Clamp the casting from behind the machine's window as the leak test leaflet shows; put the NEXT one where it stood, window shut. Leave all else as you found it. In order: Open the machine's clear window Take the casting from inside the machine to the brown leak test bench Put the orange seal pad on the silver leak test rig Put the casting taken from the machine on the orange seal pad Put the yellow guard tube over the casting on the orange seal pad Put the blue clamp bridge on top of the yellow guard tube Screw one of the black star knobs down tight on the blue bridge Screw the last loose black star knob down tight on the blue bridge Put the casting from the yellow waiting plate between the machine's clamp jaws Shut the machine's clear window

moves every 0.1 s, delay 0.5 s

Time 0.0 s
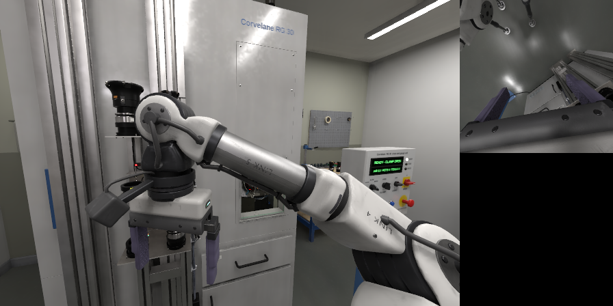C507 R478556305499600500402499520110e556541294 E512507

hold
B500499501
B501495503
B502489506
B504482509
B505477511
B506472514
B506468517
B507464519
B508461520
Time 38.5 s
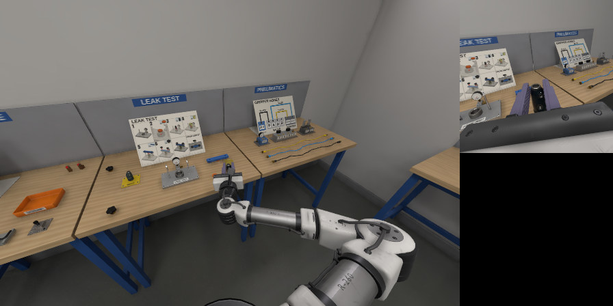C535 R499608382501500600599486499025e581588287 E500534

hold
hold
hold
hold
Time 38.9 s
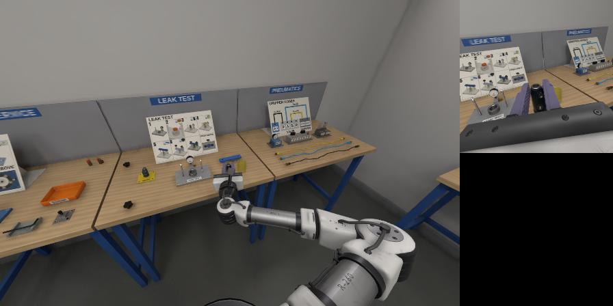C535 R499608382501500600599487499025e580588287 E500534

hold
B501499501
B507496507
B517489518
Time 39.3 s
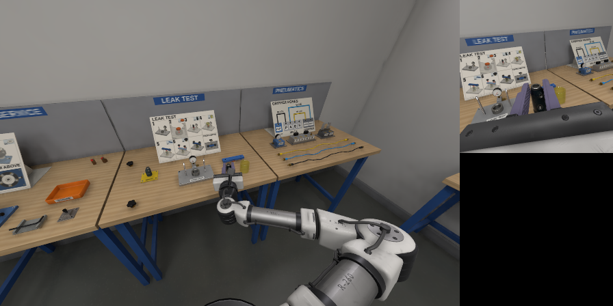C535 R499608382501500600599487499025e579588288 E500534

B530481531
B541475543
B550470551
B555468556
B557467558
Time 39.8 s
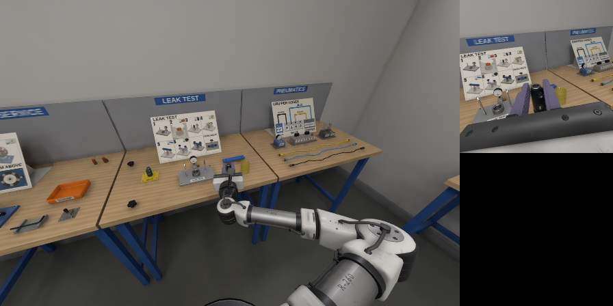C535 R499607382501500600599486499025e580588287 E500534

B555468557
B551470553
B543474545
B534479535
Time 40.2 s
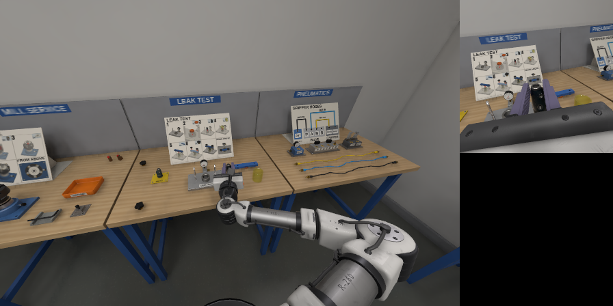C535 R499608382501500600599486499025e580588283 E500534

B522486524
B510493511
hold
hold
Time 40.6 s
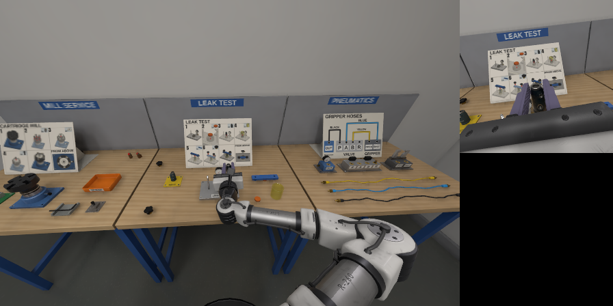C535 R499608382501500600599487499025e579588284 E500535

hold
hold
hold
hold
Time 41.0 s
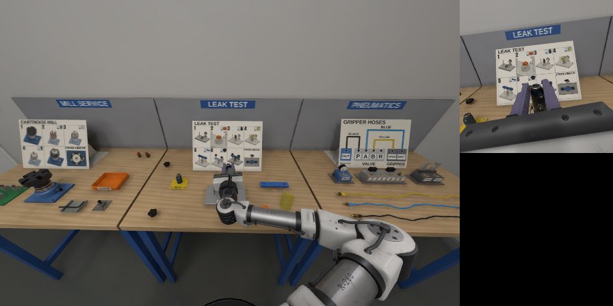C535 R499608382501500600599487499025e579588287 E500535

R481501492
R463502485
R452503481
R452504481
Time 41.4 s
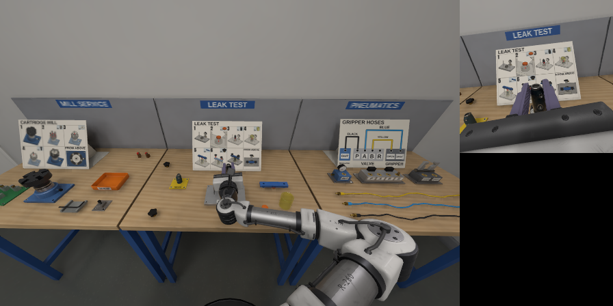C535 R499608382501500600599487499025e579588287 E500535

R454509481
R456515482
R460524484
R463530486
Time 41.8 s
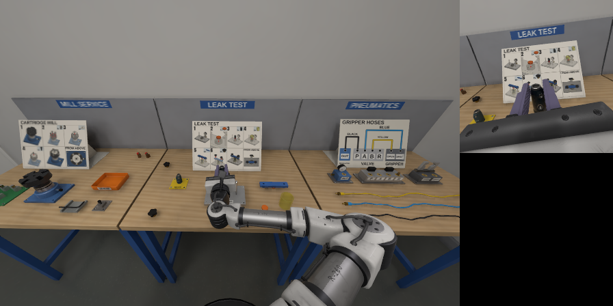C535 R490608378501500600599486499025e576590293 E500534

R466535487500499500500
R467536487
R468537487
R471537488e470543499
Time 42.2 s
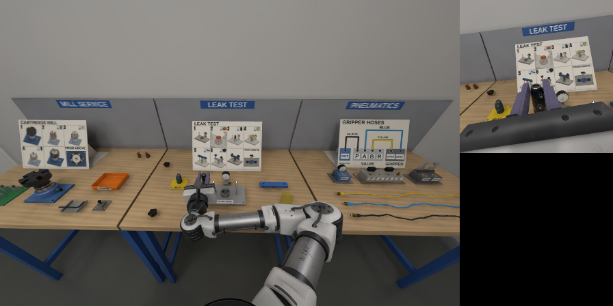C535 R471613370501500600599486499025e562599308 E500534

R477536491e480552485
R484534494e487544482
R492521496
R497508498
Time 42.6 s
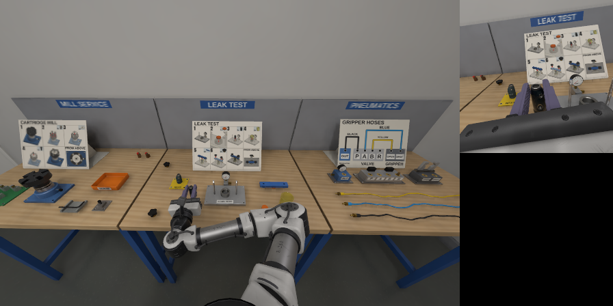C535 R457627365500500600599486500025e547610317 E500534

hold
hold
hold
hold
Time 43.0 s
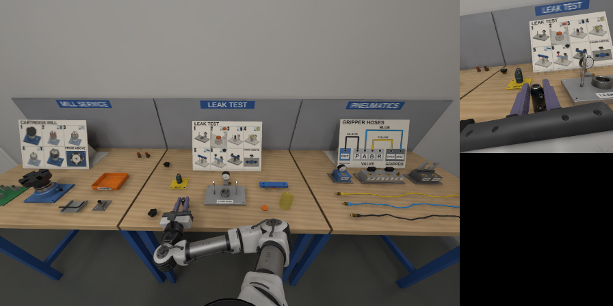C535 R448641361500500600599486500025e538628313 E500534

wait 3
R500500500
R500502500
R500504500
R500505500
R500505500
R500505500
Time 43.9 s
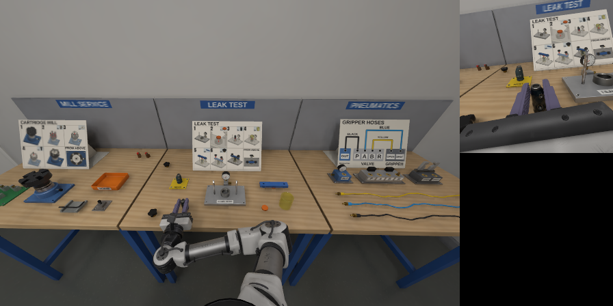C535 R448642361500500600599486500025e537629313 E500534

R500505500
R500505500
R500506500
R500500500
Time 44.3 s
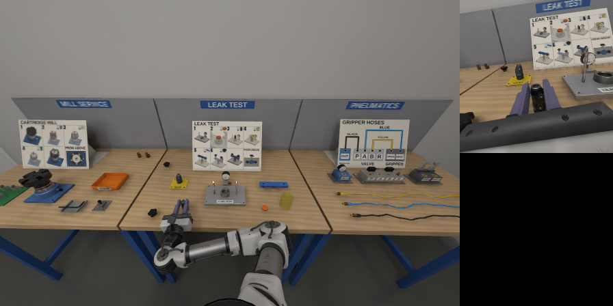C535 R448644361500500600599486500025e537629313 E500534

hold
hold
hold
hold
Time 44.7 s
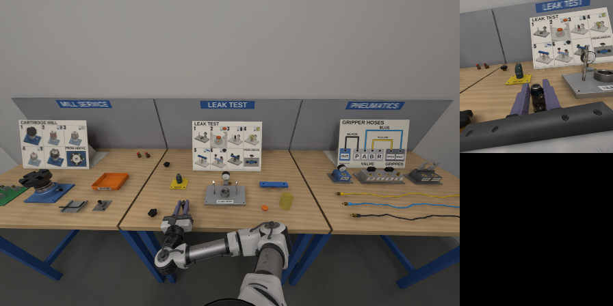C535 R448645361500499600599487500025e537630313 E500534

hold
R500500499500500500521
hold
hold
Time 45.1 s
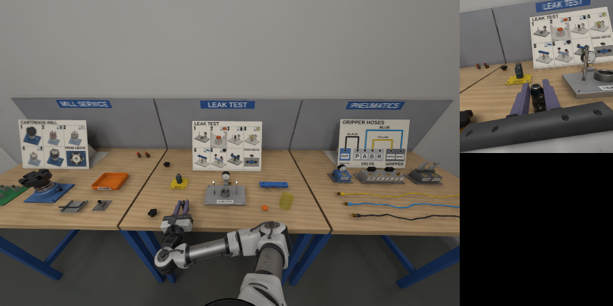C535 R448645361500500600599486500025e537630313 E500534

hold
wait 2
R501492501
R501479501499500500500
R504471502495501501500
